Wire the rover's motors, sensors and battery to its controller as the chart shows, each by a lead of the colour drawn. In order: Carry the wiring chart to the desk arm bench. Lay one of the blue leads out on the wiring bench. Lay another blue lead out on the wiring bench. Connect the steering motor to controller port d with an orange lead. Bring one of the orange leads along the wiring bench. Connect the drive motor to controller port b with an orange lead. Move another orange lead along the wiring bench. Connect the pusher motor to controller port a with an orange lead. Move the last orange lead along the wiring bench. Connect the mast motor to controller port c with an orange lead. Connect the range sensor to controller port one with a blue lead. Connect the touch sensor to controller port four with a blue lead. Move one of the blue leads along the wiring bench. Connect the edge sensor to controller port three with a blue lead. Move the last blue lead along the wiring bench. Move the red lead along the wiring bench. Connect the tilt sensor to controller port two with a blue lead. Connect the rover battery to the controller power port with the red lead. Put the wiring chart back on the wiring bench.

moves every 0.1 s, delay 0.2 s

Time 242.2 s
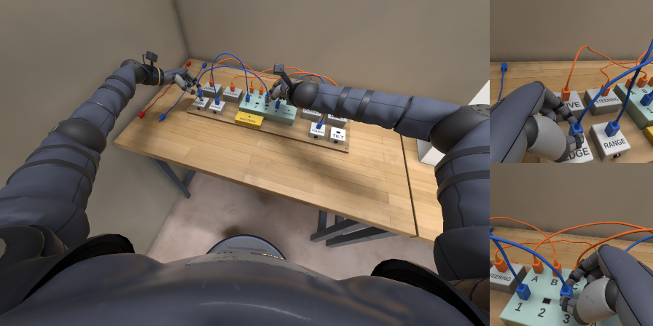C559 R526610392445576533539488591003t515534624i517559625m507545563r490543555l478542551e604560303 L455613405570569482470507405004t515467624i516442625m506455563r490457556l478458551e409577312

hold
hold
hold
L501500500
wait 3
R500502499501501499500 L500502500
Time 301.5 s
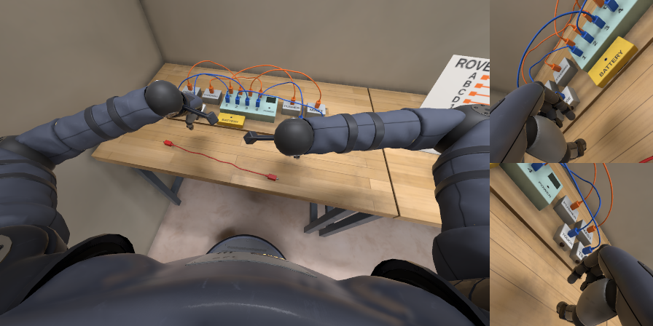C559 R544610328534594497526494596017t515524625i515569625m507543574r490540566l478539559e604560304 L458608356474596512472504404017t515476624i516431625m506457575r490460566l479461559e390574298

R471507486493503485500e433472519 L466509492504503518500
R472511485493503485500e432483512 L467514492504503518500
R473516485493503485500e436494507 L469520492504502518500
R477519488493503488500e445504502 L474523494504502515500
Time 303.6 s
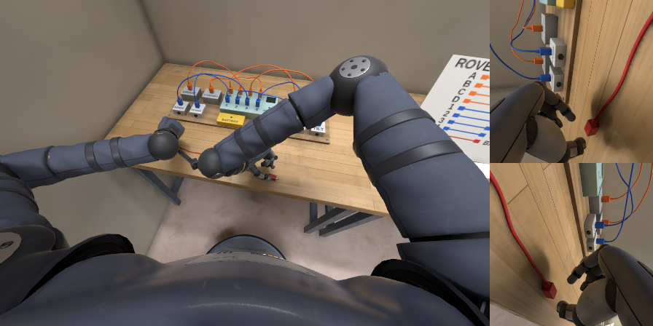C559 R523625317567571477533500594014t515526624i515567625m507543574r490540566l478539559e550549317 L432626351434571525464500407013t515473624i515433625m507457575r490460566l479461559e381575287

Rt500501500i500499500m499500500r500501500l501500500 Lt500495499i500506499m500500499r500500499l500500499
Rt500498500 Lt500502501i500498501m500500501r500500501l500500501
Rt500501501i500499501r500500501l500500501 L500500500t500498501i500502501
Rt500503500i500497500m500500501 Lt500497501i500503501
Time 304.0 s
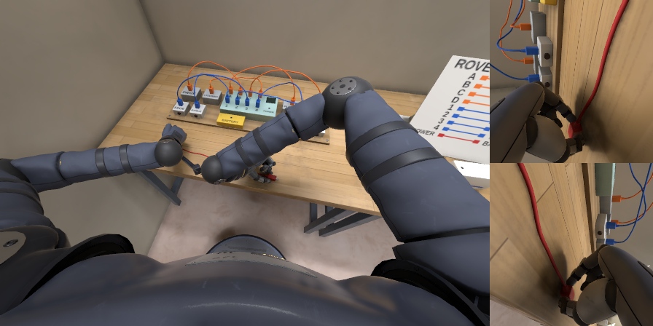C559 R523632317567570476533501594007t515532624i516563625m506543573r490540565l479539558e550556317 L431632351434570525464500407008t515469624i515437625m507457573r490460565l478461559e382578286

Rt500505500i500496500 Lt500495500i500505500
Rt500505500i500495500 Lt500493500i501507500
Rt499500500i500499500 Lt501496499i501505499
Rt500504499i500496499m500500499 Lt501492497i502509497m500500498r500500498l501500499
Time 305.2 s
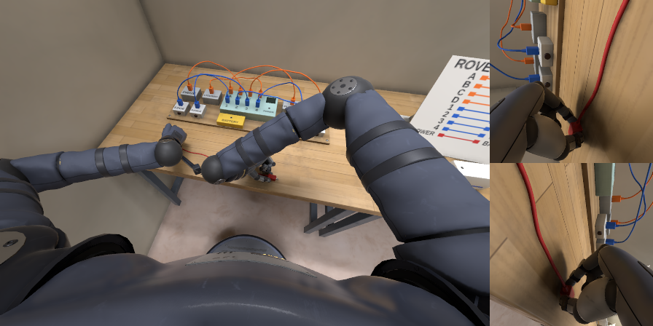C559 R523632317567571476533501594003t515535624i516561625m506544569r490540561l479540555e551556317 L431632351434570525464500407003t515466625i515440626m507456568r490460560l479461555e382578286

R502487501503503504500t502515495i503484494m500500497r500501498l500501498 L501487500498499495500t501492498m500500497r500499498
R503476503506506507500t502516494i503483494m500500497e512480502 L502475502496498490500m500499498r500499499l500499499
R504471505509508510500t502517494i503483494m500501498r500501499l500501499e517475502 L504471502494497486500r500498499l500499499e495490497
R505472507510509511500m500501498r499501499l500501499e522477500 L506473503493496484500i501508497e493485498
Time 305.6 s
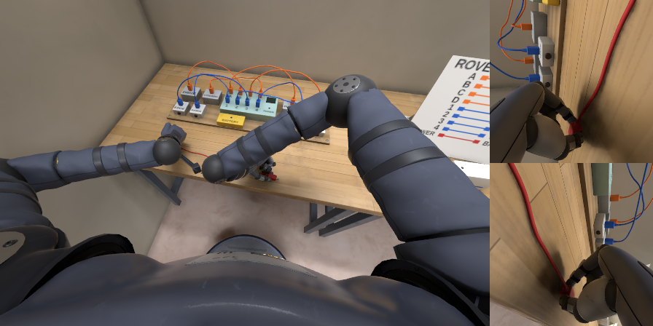C559 R524630317565573477534500594003t515535624i516560625m506544566r490540558l479540552e553554317 L432630351436573524465500406003t515466624i515440626m507456565r490460558l479460552e381576286

R507476509511510512500e521473499 L508478503493496483500t501491497
R508480511511510512500e516466497 L509480504493496483500t501490497i501509497
R508484511510510512500r500501499e515467495 L510485503493497483500i501508498
R508486511510510512500e520479495 L510488504493497483500t501491498
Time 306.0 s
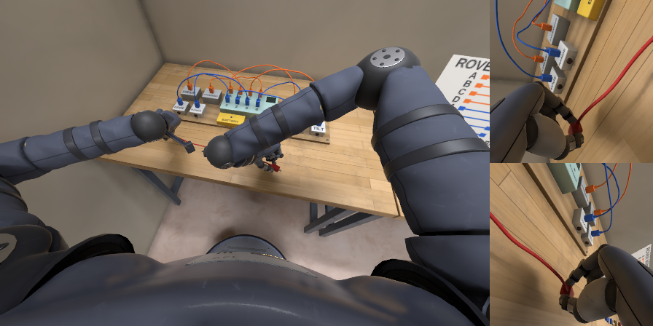C559 R525618320549585481547492588003t515535624i517560626m506545563r490541557l478542551e561543317 L435619352453587513469498405004t515467625i516440625m507455564r490458557l478459552e378569285

R508487512511510512500e522487495 L510490504493496483500
R509489512511510512500 L511491504493496484500
R509491512510510512500 L512492504493496484500
R509492512511510512500 L512494504493496483500
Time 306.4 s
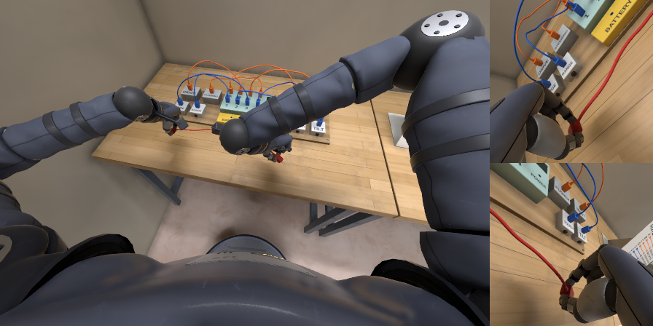C559 R528612325530595490561489578003t515535624i517560626m506545563r490542556l478542551e569532315 L440614353477597501474495404004t515466625i515439626m507455564r490458557l478459552e377566284

R509493513511510512500 L512496504493497483500
R509494513511510512500 L511496504493497483500
R509495513511510512500 L512497504493496483500
R509495514511510512500 L513498504493496483500
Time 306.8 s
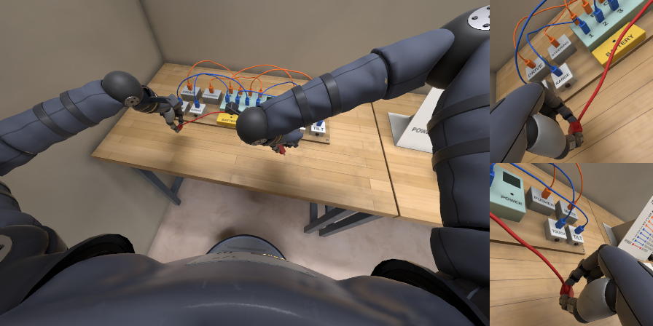C559 R531608332509599505576490564003t515535624i517560626m506545563r490542556l478542551e582531312 L447611354505599488477490403004t515466625i515439626m507455564r490458557l478459552e377566284

R508495515511510512500 L514499505493497483500
R507496516511510512500 L515498506493497483500
R506496517511509512500t503517494r500501500 L516499506493496483500
R505497519511509513500 L517499506493496484500
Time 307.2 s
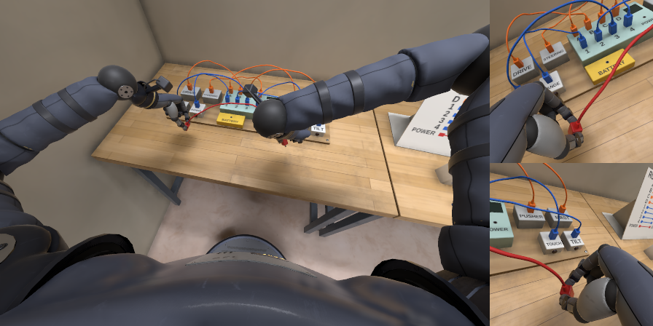C559 R534606338494598519585495552003t515535624i517560626m506545563r490542556l478542551e589532310 L453610356528594480479486403004t515466625i515439626m507455564r490458557l478459552e378568285

R504498522511510512500 L519500507494496484500
R502499526511510511500 L523502509494497484500
R497501535512508510500 L529504514496497485500
R491504543511507509500 L534507518498497487500
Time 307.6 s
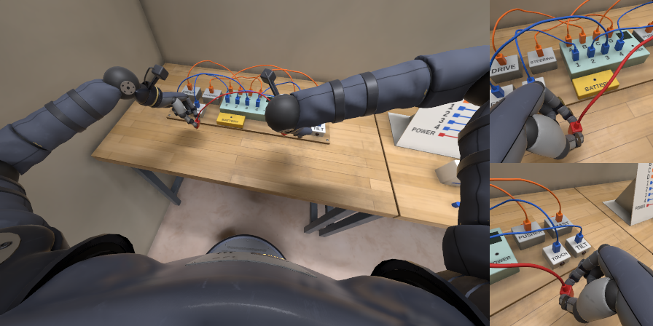C559 R536605347481591537592504539003t516535624i517560626m506545563r490543556l478542551e595535308 L462609358551582473480480404004t515466625i515439626m507455564r490458557l478459552e380572287

R486507547509504505500e486528510 L535509521501499492500e522515520
R483510548508501501500e482540510 L534510523505500496500i502510497e524512521
R486511546509500499500e482543508 L529509525508499498500t502489496i502512496m500500499r499499499e514506511
R491509541510500498500e484540504 L523508526510499498500t502488496i502514496e521512514
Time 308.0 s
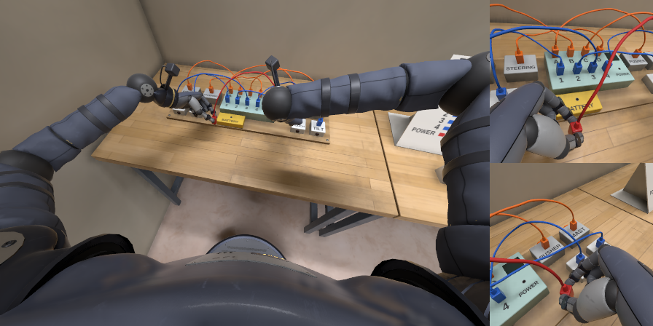C559 R532605366475581552595510531003t516535624i517560626m506545563r490543556l478542551e592543310 L476611366566570472479481404004t515466625i515439626m507455564r490458557l478459552e388579294

R496507533510499497500e488533501 L516506525510500498500t502486495i502515495
R500506525510499497500t501517494e493524499 L510505521509500499500t502484495i503516494
R501504514e496513499 L504502513507499499500t501486496i502514495
R500501504503500500500 Lt501488496i502512496l500499499
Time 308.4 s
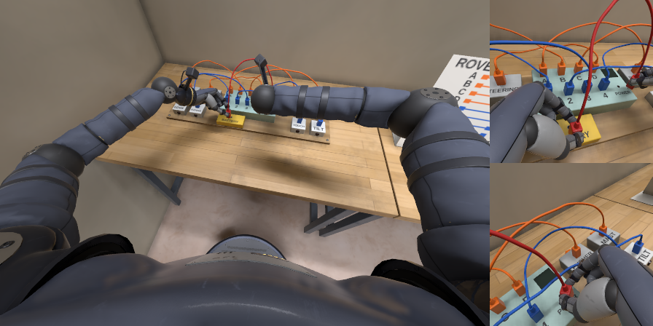C559 R528609384477575562595503531003t516535624i517560626m506545563r490543556l478542551e586560312 L487615377568570481479494402003t515466624i515440626m507455563r490457556l478459551e398584300

Lt501492498i501508498
hold
Li501508497l501501501
hold
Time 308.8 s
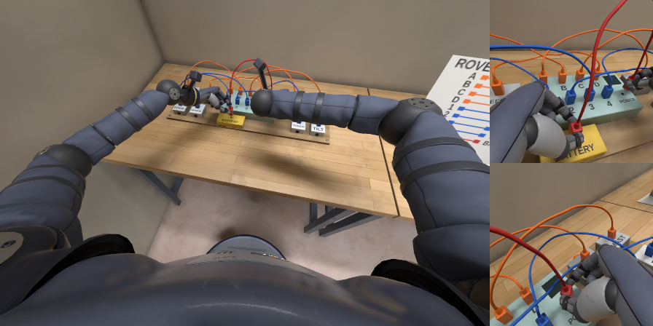C559 R529611388478571567595500532003t515535624i517560626m506545563r490543556l478542551e585564312 L488616381569571485479500402004t515466625i516440626m507455563r490457556l478458551e399585301

R499501500499504501500e493508501 L500501500501500501500
R498503499498509501500e487515501 L501502500502499501500
R498505499498507501500 L501503500
R499504500 L500503500501499500500
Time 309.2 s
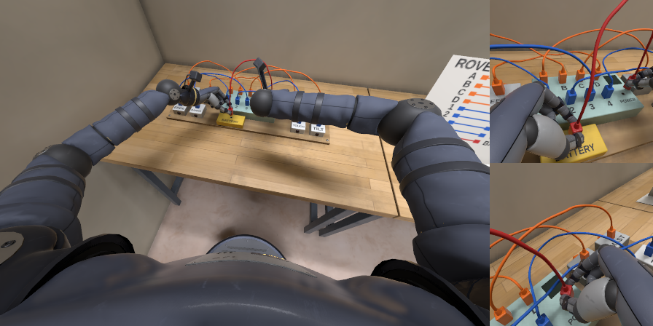C559 R529611388479571567596501529003t515535624i517560626m506545563r490543556l478542551e584565312 L488616381569571486480500402004t515467625i516440625m507455563r490457556l478459551e399585301

R500504500500501500500 L500504499
R500505500 L500506499
R500506500 L500507500
R500507500e500510497 L500507500
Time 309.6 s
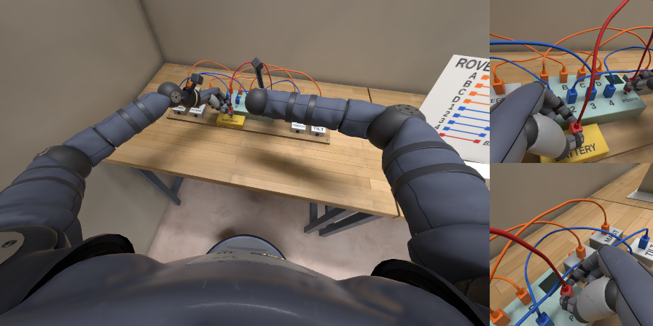C559 R528612388483572567597502523003t515535624i517560626m506545563r490543556l478542551e581568313 L488617381569572488481502402004t515467625i516440625m507455563r490457556l478459551e399586300

R501507500 Lt500489496i502510497
Lt499487496i502511497
Lt499486495i502513496
R500504501 Lt499485495i502515495
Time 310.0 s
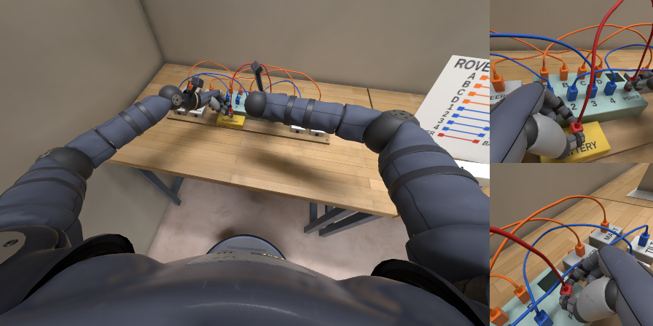C559 R528614388483572568597502523003t515535624i517560626m506545563r490543556l478542551e580571312 L488619381569572489481503402004t517466625i516440625m507455563r490457556l478459551e399587300

L500504500t499484495i502517494l500499499
Lt500483494i503518493
hold
L500504500500501502500t500484495i503516494
